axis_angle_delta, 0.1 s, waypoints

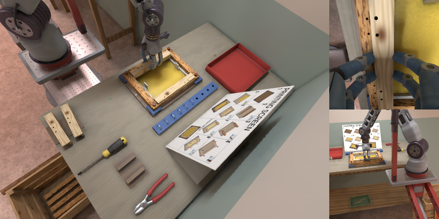R 611 345 879, 0 0 -100, 100 -1 -1, 27, tips 18 -21 145, 18 21 146, -18 21 146, -18 -21 145. Base. Camera 1036 -15 1505, -27 35 -90, 65 75 10

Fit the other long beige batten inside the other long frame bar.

position: -0.9 -0.1 -0.1; rotation: -0.62 -0.77 -0.14 0.3; gripper: 1.1; thumb: 0.0 1.2 -0.4; index: 0.0 -1.7 -0.6; middle: 0.0 -1.7 -0.6; ring: 0.0 1.8 -0.7
base: 0.0 0.0 0.0
